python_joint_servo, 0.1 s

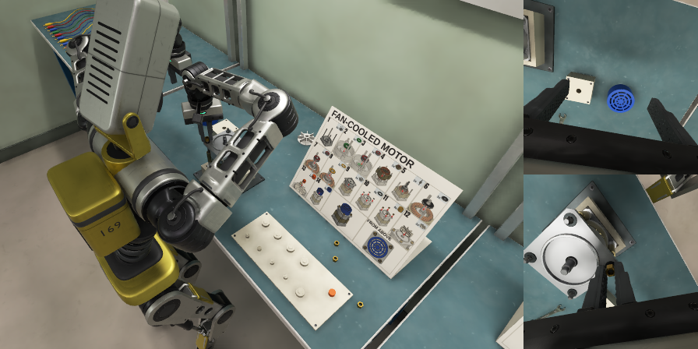R joints 114 -5 -94 96 -67 82 -146, 297 111 181, 0 0 -100, -91 42 0, 12. L joints 126 75 -105 115 108 -104 41, 352 334 226, 0 -1 -100, 0 100 -1, 110. Torso joints 429. Base. Camera -79 -614 863, 43 53 -73, 77 -64 0
right.servo_j([1.988, -0.086, -1.637, 1.674, -1.169, 1.430, -2.555])
right.gripper.move(0.012)
left.servo_j([2.206, 1.304, -1.826, 2.010, 1.879, -1.820, 0.724])
left.gripper.move(0.110)
torso.move(0.429)
base.move(0.000, 0.000, 0.000)

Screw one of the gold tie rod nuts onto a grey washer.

right.servo_j([2.001, -0.088, -1.652, 1.670, -1.150, 1.421, -2.401])
right.gripper.move(0.008)
left.servo_j([2.206, 1.303, -1.825, 2.010, 1.880, -1.820, 0.725])
